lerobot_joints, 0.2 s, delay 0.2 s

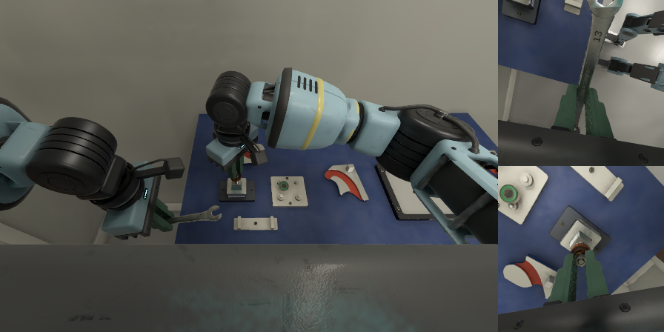R joints 86 7 -82 89 75 -95 -150, 423 33 106, -1 1 -100, -77 63 1, 13. L joints 104 55 -99 143 83 -73 2, 278 160 143, 1 -21 -98, -100 -7 0, 12. Torso joints 497. Base. Head 0 54. Camera 114 0 552, 59 0 -81, 0 -100 0
{"right_j1.pos": 86.5, "right_j2.pos": 7.4, "right_j3.pos": -81.8, "right_j4.pos": 89.5, "right_j5.pos": 74.6, "right_j6.pos": -95.3, "right_j7.pos": -150.5, "right_grip.pos": 11, "left_j1.pos": 103.6, "left_j2.pos": 55.0, "left_j3.pos": -99.1, "left_j4.pos": 143.2, "left_j5.pos": 83.2, "left_j6.pos": -72.7, "left_j7.pos": 2.5, "left_grip.pos": 11, "t1.pos": 497.4, "forward.pos": 0.0, "left.pos": 0.0, "turn_left.pos": 0.0, "pan.pos": 0.0, "tilt.pos": 54.1}

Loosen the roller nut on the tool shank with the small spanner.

{"right_j1.pos": 86.3, "right_j2.pos": 7.4, "right_j3.pos": -82.0, "right_j4.pos": 89.4, "right_j5.pos": 74.4, "right_j6.pos": -95.2, "right_j7.pos": -150.5, "right_grip.pos": 8, "left_j1.pos": 103.5, "left_j2.pos": 55.0, "left_j3.pos": -99.1, "left_j4.pos": 143.2, "left_j5.pos": 83.2, "left_j6.pos": -72.7, "left_j7.pos": 2.5, "left_grip.pos": 0, "t1.pos": 497.4, "forward.pos": 0.0, "left.pos": 0.0, "turn_left.pos": 0.0, "pan.pos": 0.0, "tilt.pos": 54.0}
